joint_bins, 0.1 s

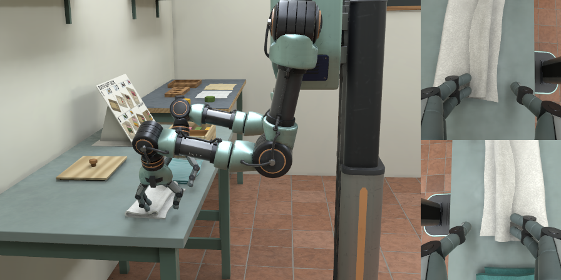R joints 3 -7 98 19 -101 4, 432 -96 33, -1 44 -90, 100 1 -1, 61, tips 0 -40 146, 12 38 147, -12 38 147. L joints 4 -7 98 18 -101 5, 437 108 35, 0 -40 -91, -100 -1 1, 62, tips 0 40 145, 12 -39 147, -12 -39 147. Torso joints 800. Base. Camera 83 1461 563, 15 -96 -24, -99 -15 -2

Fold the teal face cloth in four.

125 128 131 130 128 128 124 128 128 128 128 128 128 128 128 128 125 128 131 129 128 128 126 128 128 128 128 128 128 128 128 128 128 128 128 128
